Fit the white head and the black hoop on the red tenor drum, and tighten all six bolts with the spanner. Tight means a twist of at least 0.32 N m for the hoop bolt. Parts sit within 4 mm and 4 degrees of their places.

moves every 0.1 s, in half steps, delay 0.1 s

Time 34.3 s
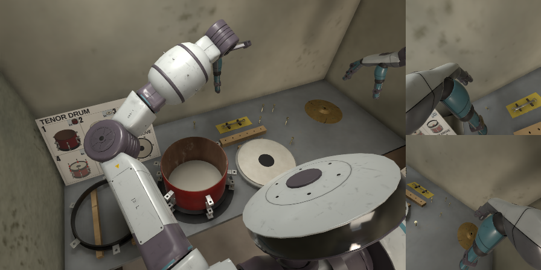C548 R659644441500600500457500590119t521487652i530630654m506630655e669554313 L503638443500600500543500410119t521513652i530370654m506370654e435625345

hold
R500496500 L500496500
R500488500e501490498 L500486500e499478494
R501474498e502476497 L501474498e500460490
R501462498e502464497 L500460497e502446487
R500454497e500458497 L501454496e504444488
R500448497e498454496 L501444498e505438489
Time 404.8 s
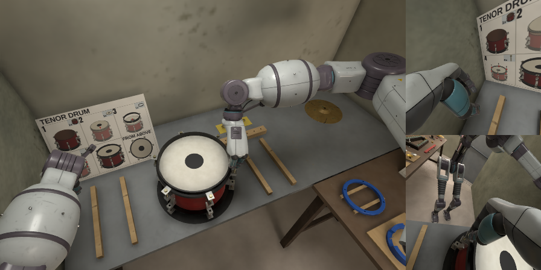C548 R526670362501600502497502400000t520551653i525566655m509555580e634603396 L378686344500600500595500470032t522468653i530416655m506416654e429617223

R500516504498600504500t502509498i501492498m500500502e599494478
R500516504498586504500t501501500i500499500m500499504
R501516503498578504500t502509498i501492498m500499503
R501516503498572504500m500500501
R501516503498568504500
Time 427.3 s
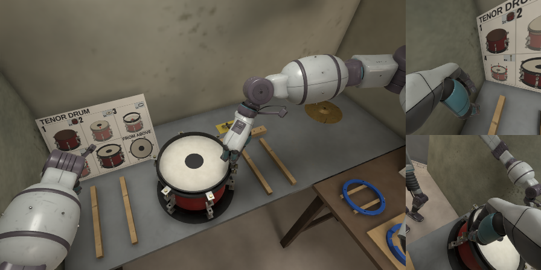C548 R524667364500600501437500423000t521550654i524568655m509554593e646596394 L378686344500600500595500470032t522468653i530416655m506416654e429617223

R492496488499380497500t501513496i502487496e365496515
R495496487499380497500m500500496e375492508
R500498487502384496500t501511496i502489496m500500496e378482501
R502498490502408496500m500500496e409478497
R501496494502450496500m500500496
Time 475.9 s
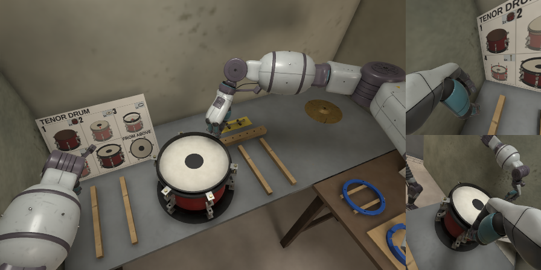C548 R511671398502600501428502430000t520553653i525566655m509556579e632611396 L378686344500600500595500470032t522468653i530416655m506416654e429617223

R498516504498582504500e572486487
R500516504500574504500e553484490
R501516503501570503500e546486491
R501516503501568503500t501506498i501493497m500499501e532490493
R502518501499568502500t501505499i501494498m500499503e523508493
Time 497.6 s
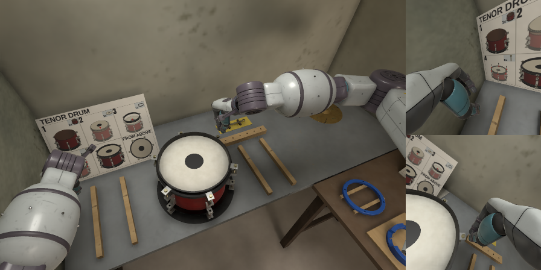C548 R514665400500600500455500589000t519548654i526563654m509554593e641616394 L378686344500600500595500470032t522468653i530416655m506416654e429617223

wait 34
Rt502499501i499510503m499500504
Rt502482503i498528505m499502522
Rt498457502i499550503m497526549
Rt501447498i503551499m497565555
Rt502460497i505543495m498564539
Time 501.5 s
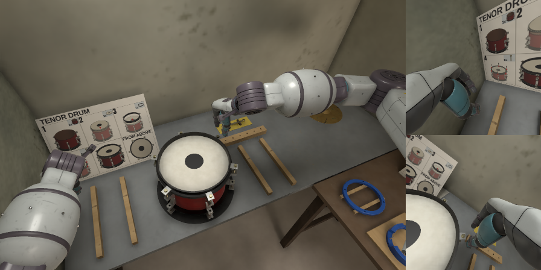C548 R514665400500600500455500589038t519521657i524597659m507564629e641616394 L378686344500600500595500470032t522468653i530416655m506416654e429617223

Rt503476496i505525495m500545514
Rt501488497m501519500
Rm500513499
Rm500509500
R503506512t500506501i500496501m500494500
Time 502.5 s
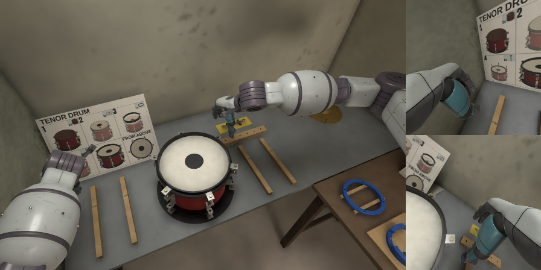C548 R519672413500600501456500590095t522500653i529617655m506615654e646617393 L378686344500600500595500470032t522468653i530416655m506416654e429617223

R534556593502504501500t500511500i500489500m500489500e528512491
R532552592t500511500i500489500m500489500e521508492
R535554591504502502500t500511500i500489500m500489500e519508493
R537552592503502504500t500510500i501490500m500489500
R535550591503502504500t500509500i501489500m500488500
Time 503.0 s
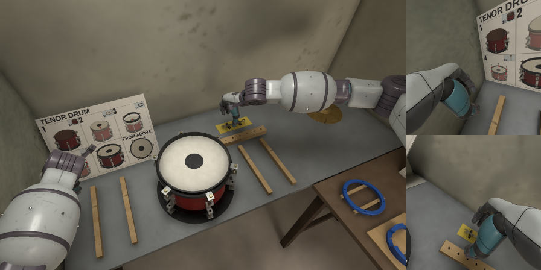C548 R527686438500600502458498591062t522517653i529600655m506598654e652619391 L378686344500600500595500470032t522468653i530416655m506416654e429617223

R533548586504502502500t500509500i500489500m500488500
R528548573t500509500i500489500m500488500
R519548553502502501500t500509500i500489500m500489500
R511546534t500510500i500489500m500495500e491510500
R504546515t500510500i500494500m500495500
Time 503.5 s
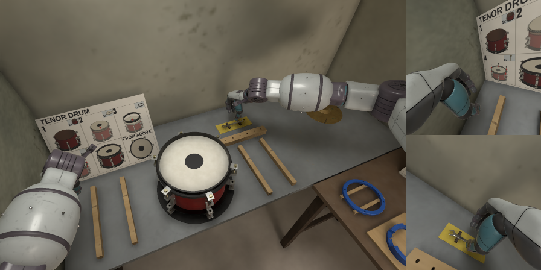C548 R534699456499600502459498591032t522530653i530584655m506580654e653623390 L378686344500600500595500470032t522468653i530416655m506416654e429617223

R501534507t500504500i500494500m500497500
R502520501t500504500m500497500
Rt500502499i500497499m500499500
Rt500509498i500493498m500497499
Rt499502500i500500499m500499500
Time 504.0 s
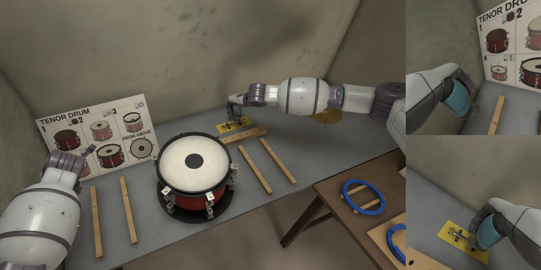C548 R535705458499600503459497591018t522538653i530576654m506577654e652625390 L378686344500600500595500470032t522468653i530416655m506416654e429617223

R500508500t500503499i500498499
R501526498t500498501i500503501
R499538497m500501500
R499534497
R498524499
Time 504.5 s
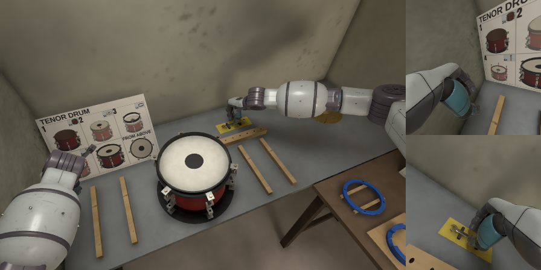C548 R535709457499600503460497591015t522541653i530575654m506576654e651627390 L378686344500600500595500470032t522468653i530416655m506416654e429617223

R501520498
R501520498
R500520500
R499516502
hold
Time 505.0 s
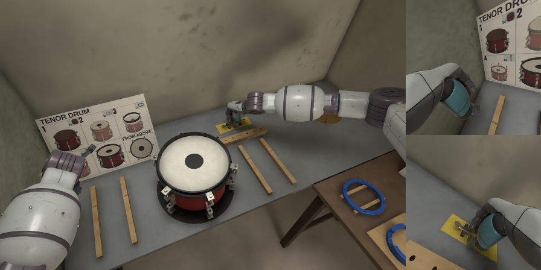C548 R535716457499600503459497591016t522540653i530576655m506576654e650629389 L378686344500600500595500470032t522468653i530416655m506416654e429617223

R500502500
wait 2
Rt500503500i500497500m500497500
Rt500505500i500495500m500495500
Ri500495500
Rt500505500i500495500m500495500
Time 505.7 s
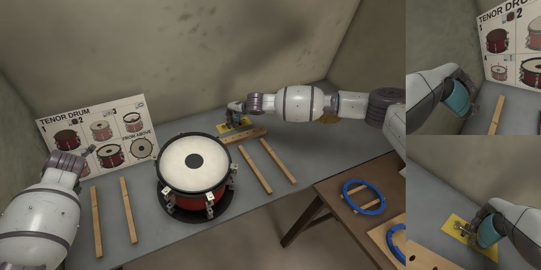C548 R535716457499600503459497591010t522543653i530573655m506573654e650630389 L378686344500600500595500470032t522468653i530416655m506416654e429617223

Rt500503500m500495500
Rt500500499i500500499m500498500
Rt500506498i500496498
Rt501512496i500493497m500499498
Rt501516495i499490497m500497498
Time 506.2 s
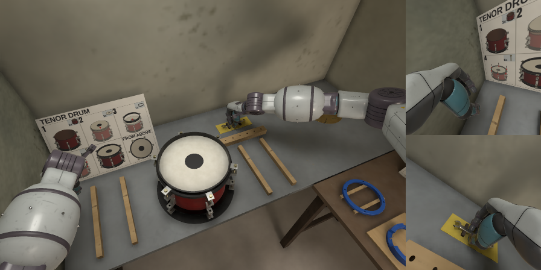C548 R535716457499600503459497591007t522543653i530571654m506570655e650630389 L378686344500600500595500470032t522468653i530416655m506416654e429617223

hold
Rm500496498
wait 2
R499474497500498500500e508486502
R496446494500496500500e514474502
R487426481502484501500e519466502
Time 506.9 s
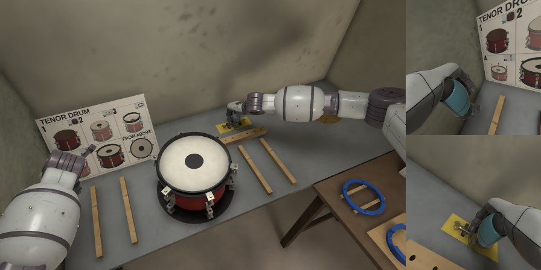C548 R535715457499600503459497591005t521545653i529570654m505571654e650629389 L378686344500600500595500470032t522468653i530416655m506416654e429617223

R478428461500472500500
R469428444498458499500
R461430433498448499500
R455430426498444499500
R455430426498444499500
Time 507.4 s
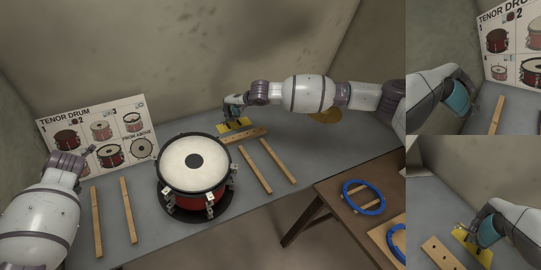C548 R530698448498600503439497579005t521545653i529570654m505571654e655621390 L378686344500600500595500470032t522468653i530416655m506416654e429617223

R455430426496444498500e495472506
R455430426496444498500e488474508
R455430426496444500500e481480509
R456432429497446501500e476484509
R463444441498454499500
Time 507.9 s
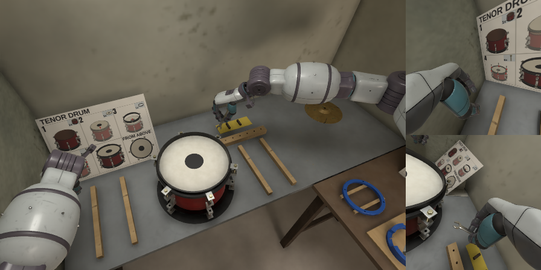C548 R517678427499600501407498535005t521545653i529570654m505571654e654615391 L378686344500600500595500470032t522468653i530416655m506416654e429617223

R471458453498464499500
R481488469496476498500
R490510484496486498500
R498516495
R499510497
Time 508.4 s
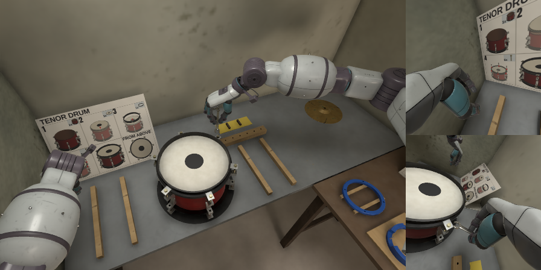C548 R511670416499600501400499508005t521545653i529570654m505571654e649614392 L378686344500600500595500470032t522468653i530416655m506416654e429617223

R500504500
hold
hold
hold
R500502500500502504500
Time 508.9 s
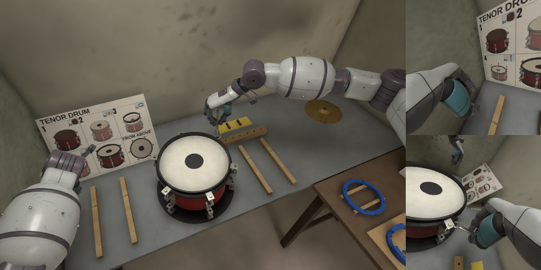C548 R511672415499600500400499507005t521545653i529570654m505571654e648615392 L378686344500600500595500470032t522468653i530416655m506416654e429617223

R503504499499502506500
R504506497
R502504496
R503504495
R503502493
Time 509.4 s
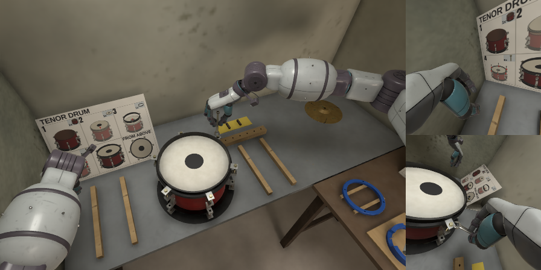C548 R511673415497600499400497508005t521545653i529570654m505571654e650615392 L378686344500600500595500470032t522468653i530416655m506416654e429617223

R502500490
R502500490
R502500490
R503502488
R501502489
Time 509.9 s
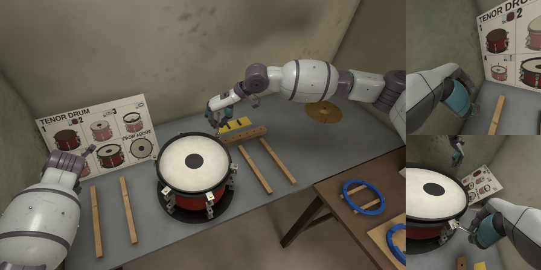C548 R512673413497600499400497508005t521545653i529570654m505571654e651615392 L378686344500600500595500470032t522468653i530416655m506416654e429617223

R502502492500502500500
R507500494500514500500
R512500497500526500500
R515498496500532500500
R515498496500532500500
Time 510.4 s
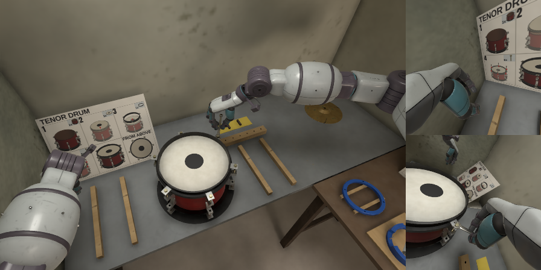C548 R514674411497600500402497520005t521545653i529570654m505571654e654615391 L378686344500600500595500470032t522468653i530416655m506416654e429617223

R515500496500532500500e515494496
R516500494500534500500t502512497m501494498e512492497
R517498492500534500500
R517500492500532500500
R518500491501532498500
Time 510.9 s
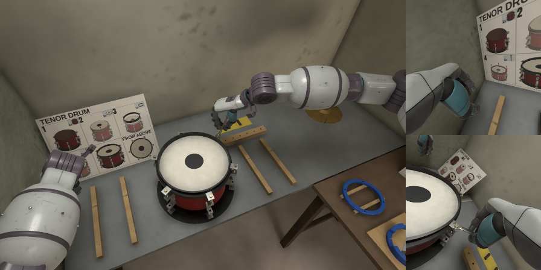C548 R517673410496600500412496548005t521546653i529571655m506573655e657614390 L378686344500600500595500470032t522468653i530416655m506416654e429617223

R517500488501532498500
R514500489501528498500
R511502490501522498500m500491496
R508500493501512498500
hold
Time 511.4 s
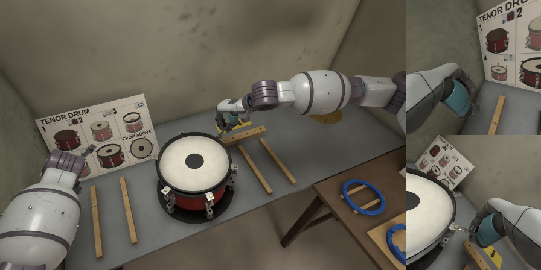C548 R520673408497600502426496567005t520547653i529571655m506575656e657615390 L378686344500600500595500470032t522468653i530416655m506416654e429617223

hold
hold
R503500499498492499500 L504470502500502500500
R502500501498484499500 L508442506500506500500i500503499m500501500
R500500500500478500500 L519426522502522501500t500496500i500506499m500505500
R499500502500478500500 L533434538501540503500t500493500i500509500m500508500e497470497
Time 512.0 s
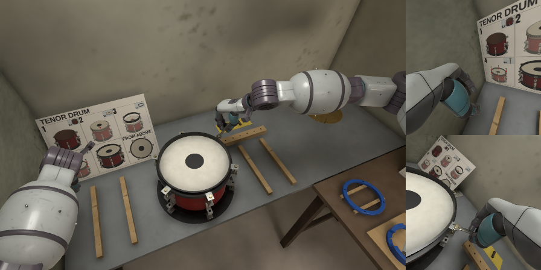C548 R519673408497600501423497564005t520546653i529570655m506573655e658615390 L378681345500600500595500468032t522468653i530416655m506416654e429615223

R498502504500482500500 L546442557503556503500t500490500i500510500m500511500e497474505
R498500504500486500500 L552446568505564503500t500490500i500503500m500505500e500480509
L556454570504568502500t500497500i500504500m500505500e502490514
L556448570505568503500t500498500i500503500m500503500e503490526
L562460562505568503500i500502500m500501500e504498524
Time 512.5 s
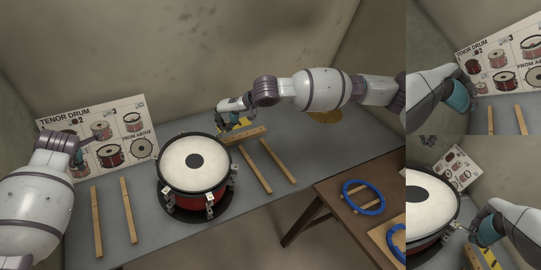C548 R519674409497600501415497552005t521546653i529570655m506571654e659614389 L388667357498600502573503432011t522457653i530426654m506426654e428609225

L567468551506570501500t501489497i499507498m500504499e505504518
L572484536504570500500t500499500i500501500m500501500
L576494522504568500500t500497499i500502499m500502499
L579500515505568498500t500492498i500506498m500503499
L580500513506570496500t500503501i500498500m500499500
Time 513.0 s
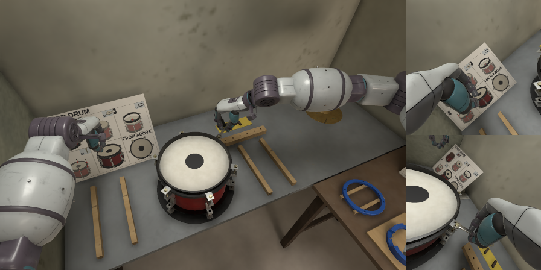C548 R519673409497600501415497552005t521546653i529570655m506571654e659615389 L408659371498600507513507401003t522453652i530431654m506430654e430611230

R500500500 L581502511506570496500t500498500i500501500m500501500e512532532
L583506506504570495500t499506502i500496502m500497501e514528535
L589508493503570495500e516530532
L594514478503568495500e514532526
L597520466503568495500i500499500e513532519
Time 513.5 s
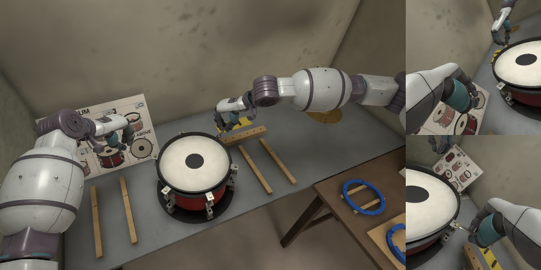C548 R519674409497600501415497552005t521546653i529570655m506571654e659615389 L427659374504599511458512410003t522453652i530430654m506430654e432619237

L600522460501568494500e513528519
L601526459500566496500
R500500500 L597524461500564496500
L584524466498556495500
L565524473498544495500
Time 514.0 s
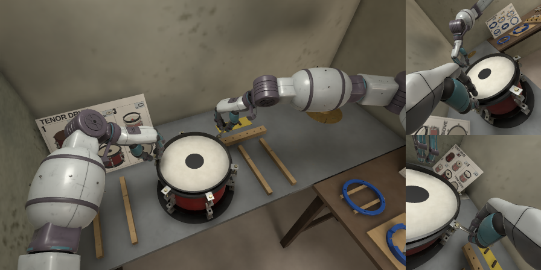C548 R519674409497600501415497552005t521546653i529570655m506571654e659615389 L456664364513599509412516454007t521455653i530429655m506428654e435627241

L539532483497526497500e510514516
L517538492498512499500
L502530496
L501520498
Rt501513496i500491497m500496499 L500516500
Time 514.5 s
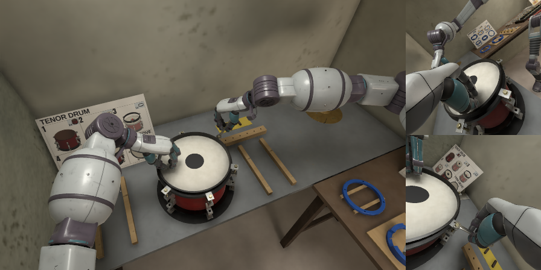C548 R519673409497600501415497552002t522547653i529569654m506570654e659615389 L465671360516599505405517474006t521454653i530429655m506428654e438631245

L502520501t501502501
hold
Lt501503501
hold
L502520501499500497500t501504501
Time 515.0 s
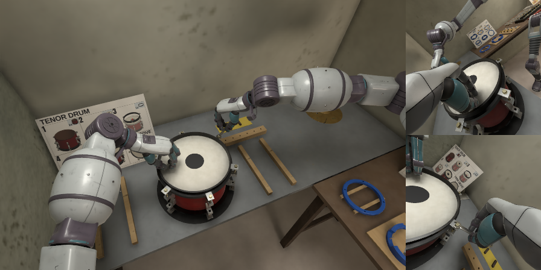C548 R519673409497600501415497552004t521546653i530570655m505571655e659615389 L465671360516599505405516474004t521453653i530429655m506428654e438631245

hold
Lt501505502
R497500503500494500500t501511496i500491497m501496498 L504518500
R494500504500490500500i500492498 L503516499t501506502
R494500504500488500500t501510497 L502514501
R494500504500488500500t501509497 L500512500t502506501
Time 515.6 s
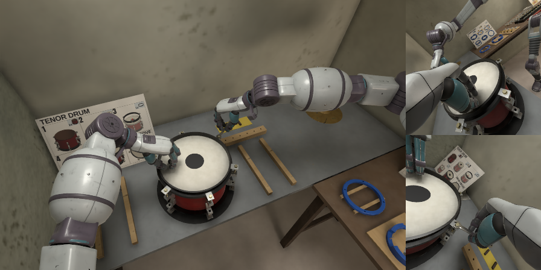C548 R519673409497600501413497549004t521546653i530570655m506571655e658615390 L465671360516599505405517474005t521454653i530429655m506428654e438631245

R497500507i500493497m500497498
R498500508498496499500m500498499e502492501 L500512500
R502500510m500499500 Lt502506502
R501500512500500500500
R501500512t500497502i500500501m500500501
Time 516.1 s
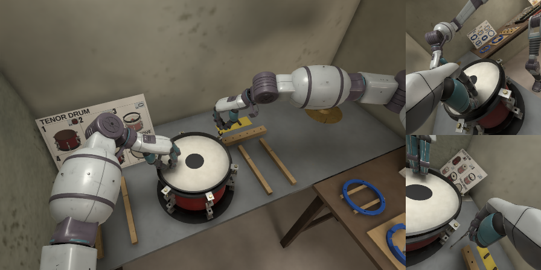C548 R518673410497600501410497543000t522551651i530566653m506568653e658614390 L465671360516599505405517474006t521455653i530429655m506428654e438631245

R500498513t500499502i500498501m500498501
R500496513m500497501
R502494514t500499500i500499500m500501500
R505488522500506500500t500504499i500496499m500499500
R509490533500514500500t501508498i499494498m500498499
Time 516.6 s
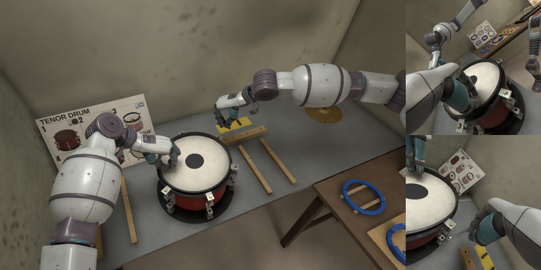C548 R519672414497600501410497544000t521549653i530566655m506565654e658613390 L465671360516599505405517474006t521455653i530429655m506428654e438631245

R518518552500524500500t501509498
R525556569503534499500 Lt502506502
R527578579503538499500i500494498
R527580579503538499500t501507498e491520500
R529578580503538499500m500498500e486518502
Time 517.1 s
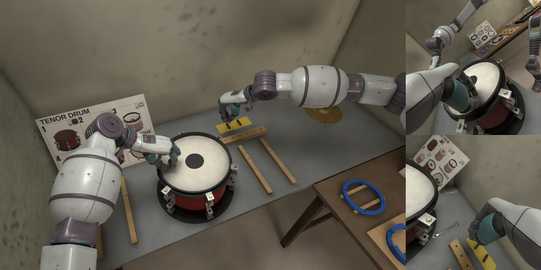C548 R524680428497600502423497563000t521552653i529565655m506564654e659616389 L465671360516599505405517474006t521455654i530429655m506428654e438631245

R529576580503538497500
R529578580503538497500t501506498 Lt501507501
R526576576503538499500t501505498i500495498m500499499
R523568564503532499500
R518556550503526499500t501506498
